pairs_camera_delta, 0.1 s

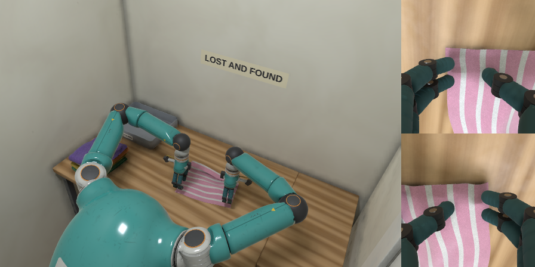R 122 267 1335, -4 78 63, -30 59 -75, 30, tips 0 -24 146, 12 23 147, -12 23 147. L -84 216 1386, -4 78 63, 40 -57 72, 31, tips 0 25 146, 12 -23 146, -12 -23 147. Base. Camera 1885, 4 -78 -63

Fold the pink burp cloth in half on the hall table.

R: position x=-1 y=+4 z=+0 rotation rx=+0.0 ry=-0.2 rz=+0.0 grip=-1 thumb thumb_x=+0 thumb_y=+0 thumb_z=+0 index index_x=+0 index_y=+0 index_z=+1 middle middle_x=+0 middle_y=+0 middle_z=+0 | L: position x=-2 y=+5 z=-2 rotation rx=-0.1 ry=-0.1 rz=-0.1 grip=+1 thumb thumb_x=+0 thumb_y=+0 thumb_z=+0 index index_x=+0 index_y=-1 index_z=+0 middle middle_x=+0 middle_y=+0 middle_z=+0 | base forward=+0 left=+0 turn_left=+0.0
